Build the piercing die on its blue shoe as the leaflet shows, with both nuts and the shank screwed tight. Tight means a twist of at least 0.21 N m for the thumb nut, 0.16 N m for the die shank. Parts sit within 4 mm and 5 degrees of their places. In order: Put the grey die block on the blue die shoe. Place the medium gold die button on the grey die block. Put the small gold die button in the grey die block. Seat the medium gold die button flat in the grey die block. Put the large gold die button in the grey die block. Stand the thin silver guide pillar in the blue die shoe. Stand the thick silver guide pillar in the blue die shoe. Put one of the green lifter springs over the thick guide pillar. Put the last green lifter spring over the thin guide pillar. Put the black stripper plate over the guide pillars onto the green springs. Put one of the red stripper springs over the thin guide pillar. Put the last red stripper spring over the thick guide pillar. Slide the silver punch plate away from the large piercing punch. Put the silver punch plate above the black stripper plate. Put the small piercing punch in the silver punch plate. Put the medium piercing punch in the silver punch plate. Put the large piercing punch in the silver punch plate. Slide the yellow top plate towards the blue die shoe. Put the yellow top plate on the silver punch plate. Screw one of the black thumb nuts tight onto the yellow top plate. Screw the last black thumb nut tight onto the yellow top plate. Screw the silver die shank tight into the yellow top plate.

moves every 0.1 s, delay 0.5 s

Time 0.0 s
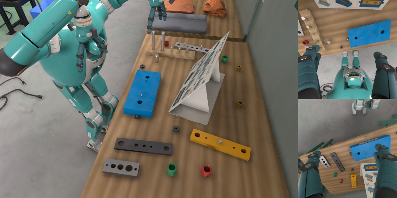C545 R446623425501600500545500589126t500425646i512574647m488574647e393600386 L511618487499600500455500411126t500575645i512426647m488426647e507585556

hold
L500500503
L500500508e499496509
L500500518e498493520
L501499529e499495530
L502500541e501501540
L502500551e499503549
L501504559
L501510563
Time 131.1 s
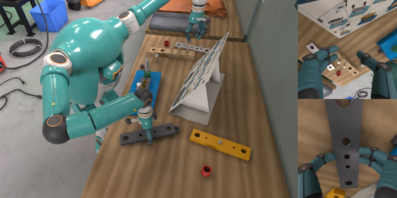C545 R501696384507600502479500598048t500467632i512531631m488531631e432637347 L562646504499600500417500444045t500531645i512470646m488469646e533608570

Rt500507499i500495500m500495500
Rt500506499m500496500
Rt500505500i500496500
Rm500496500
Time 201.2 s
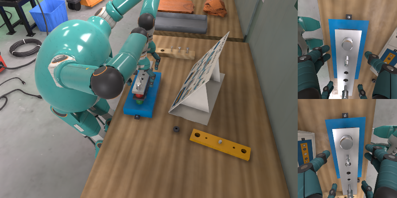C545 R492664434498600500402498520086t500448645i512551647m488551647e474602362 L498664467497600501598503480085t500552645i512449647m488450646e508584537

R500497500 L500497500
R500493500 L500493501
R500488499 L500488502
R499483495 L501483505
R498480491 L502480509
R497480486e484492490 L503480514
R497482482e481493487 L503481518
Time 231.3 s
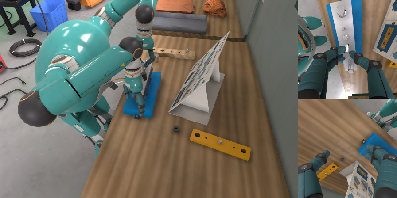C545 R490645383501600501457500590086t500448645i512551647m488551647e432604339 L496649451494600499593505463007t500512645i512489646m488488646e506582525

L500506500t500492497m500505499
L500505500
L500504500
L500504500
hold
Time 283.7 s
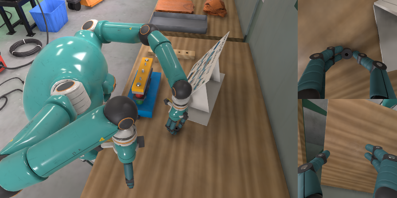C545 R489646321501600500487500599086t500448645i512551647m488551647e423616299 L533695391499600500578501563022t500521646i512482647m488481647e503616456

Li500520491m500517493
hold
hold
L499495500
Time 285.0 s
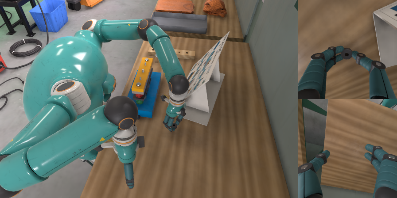C545 R489646321501600500487500599086t500448645i512551647m488551647e423616299 L527685390499600500576501565018t500518645i512484647m488483646e501605459

L465457531500490501500e488469535
L473463539500491501500m500524489e493478542
L483473547500491501500
L490482552501491501500
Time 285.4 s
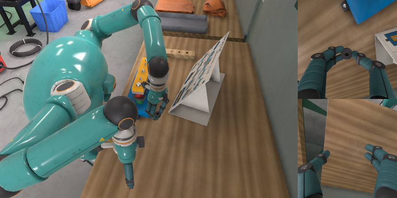C545 R489646321501600500487500599086t500448645i512551647m488551647e423616299 L506664393500600499569501572017t500518645i512484647m488483646e493585466

L497490552501492501500
L503498548500493501500
R500500500 L506505540500494501500
L507510531501496501500
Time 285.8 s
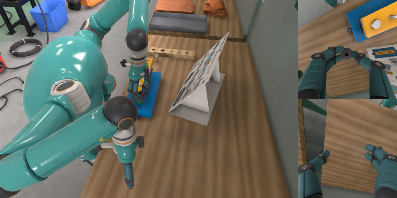C545 R489646321501600500487500599086t500448645i512551647m488551647e423616299 L492647407500600499558501581017t500518645i512484647m488483646e488574484

L505511519t500472486i500526488m500523490
L502510509501499500500t500477490i500522491m500518493
L500506503t500478490i500521491m500517493
hold
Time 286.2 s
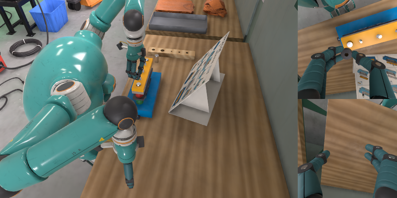C545 R489646321501600500487500599086t500448645i512551647m488551647e423616299 L490644426500600499549501587017t500518645i512484647m488483646e486572500

hold
hold
L501505500
L501509500
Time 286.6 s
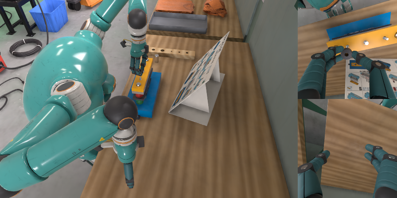C545 R489646321501600500487500599086t500448645i512551647m488551647e423616299 L492648436499600499545501589017t500518645i512484647m488483646e487574509

L500512500
L500512500
L500511500
L500509500
L500506500
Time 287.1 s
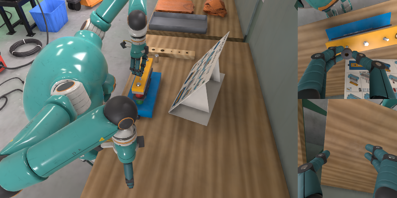C545 R489646321501600500487500599086t500448645i512551647m488551647e423616299 L492650436500600500545500589018t500518645i512484647m488483646e488574508

hold
Lt500474488i500523490m500519492
Lt500471485i500525488m500522490
L501502500500504499500t500469483i500527486m500524489
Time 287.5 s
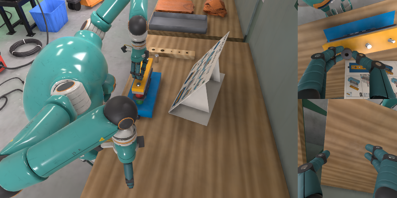C545 R489646321501600500487500599086t500448645i512551647m488551647e423616299 L492655436500600500545500589018t500518645i512484647m488483646e489575508

L501501500500524499500i500527487
L501501500501546500500
L502501500502556500500e514516502
L501500500501559500500
L501500500501559500500
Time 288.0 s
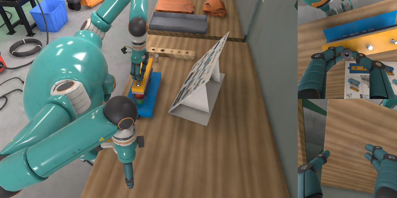C545 R489646321501600500487500599086t500448645i512551647m488551647e423616299 L492656436500600499546501589017t500518645i512484646m488484646e489576508

L501500500501558500500
L501500499501558499500e511515500
L500500499500559499500
L500500500500558500500
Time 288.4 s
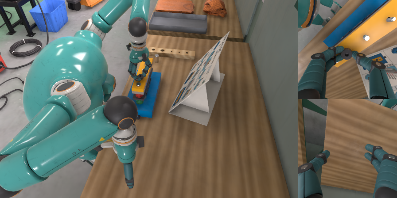C545 R489646321501600500487500599086t500448645i512551647m488551647e423616299 L492656436500600500586500551017t500518645i512484646m488484646e493580509

L500500500501558500500e509515500
L500500500501558500500
L500500500500558500500
L500500500500558500500
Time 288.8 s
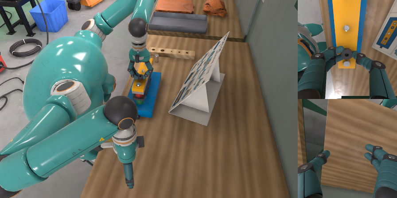C545 R489646321501600500487500599086t500448645i512551647m488551647e423616299 L493656436500600501590500456017t500518645i512484646m488484646e500590509

L500500501500559499500e507515500
L500500501500559500500
L500501501501558500500
L500501501501558500500
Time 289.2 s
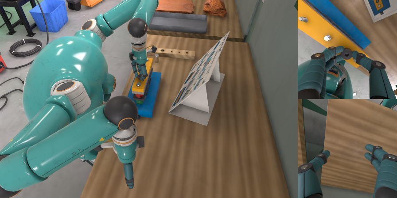C545 R489646321501600500487500599086t500448645i512551647m488551647e423616299 L492656436500600501535501406017t500518645i512484646m488484646e503595509

L500500501500558500500e506517498
L500500501500558500500
L500500501500558500500
L501501501501558500500e505516497
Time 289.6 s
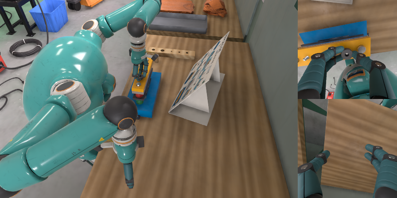C545 R488646321501600500487500599086t500448645i512551647m488551647e423616299 L492656436500600500441500419017t500518645i512484646m488484646e508605508

L501501501501558500500e501503501
L501500501501559500500e500500500
L501500501500559500500e500501501
L501501501500558500500e500501501
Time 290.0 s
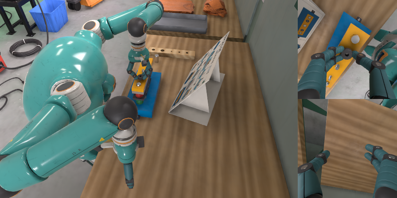C545 R489646321501600500487500599086t500448645i512551647m488551647e423616299 L492656436500600499402500482017t500518645i512484646m488484646e510611507

L501500501500554500500
L501500501501534500500
L501500500501512500500
L501500500500502499500
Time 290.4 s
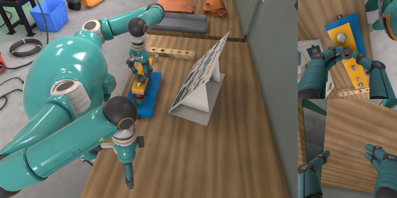C545 R488646321501600500487500599086t500448645i512551647m488551647e423616299 L492656436500600500430500572017t500518645i512484646m488484646e511614506

hold
hold
L501499501t500476489i500521491m500518493
L501498501501499501500t500491497i500507498m500506498
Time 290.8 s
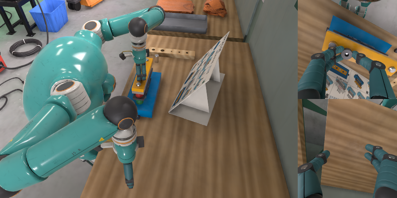C545 R489646321501600500487500599086t500448645i512551647m488551647e423616299 L492656436499600499484500599017t500518645i512484646m488484646e512617506

Lt500501500i500499500m500499500
L501499501501498500500t500502500i500498500m500498500
L501498501500492500500t500503500i500498500m500497500
L500498500500482500500t500504499i500497499m500497499
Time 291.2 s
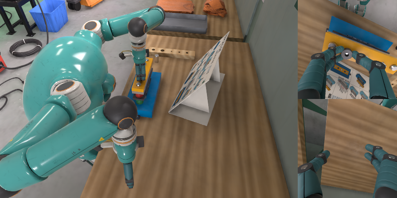C545 R489646321501600500487500599086t500448645i512551647m488551647e423616299 L492656436500600499487501599017t500518645i512484646m488484646e512617506

L500498500500466500500t500506500i500494499m500495500e496486504
L499499500500452500500t500504500i500494499
L499500499499445500500i500496500
L499501499499444500500i500499500e495484506
